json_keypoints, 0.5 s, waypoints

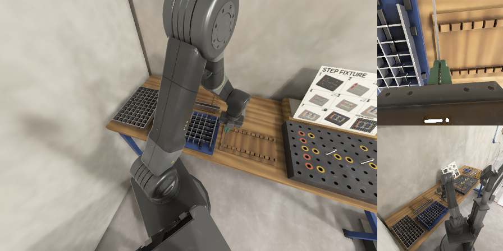R 115 -427 68, -1 0 -100, -76 -64 1, 2. Base. Head -32 54. Camera -108 -41 659, 50 -30 -81, -52 -85 0
{"arm": {"points": [115.8, -426.8, 188.2, 123.5, -420.0, 68.1, 106.8, -434.1, 68.3]}, "base": [0.0, 0.0, 0.000], "head": [-0.551, 0.948]}

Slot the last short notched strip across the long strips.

{"arm": {"points": [181.5, -371.9, 188.0, 188.9, -365.4, 68.0, 173.7, -378.3, 68.1]}, "base": [0.1, 0.1, 0.000]}
